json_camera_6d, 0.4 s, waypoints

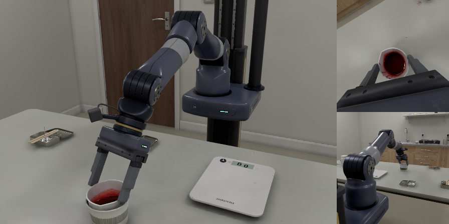R -126 159 639, -31 95 -9, -79 -20 58, 82. Camera 453, -1 -94 -35
{"arm": {"position": [-0.126, 0.159, 0.639], "rotation": [-0.530, -0.251, -0.810, -0.789, -0.204, 0.579], "gripper": 0.082}}

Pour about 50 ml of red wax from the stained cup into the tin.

{"arm": {"position": [-0.126, 0.160, 0.639], "rotation": [-0.530, -0.250, -0.810, -0.789, -0.205, 0.579], "gripper": 0.074}}
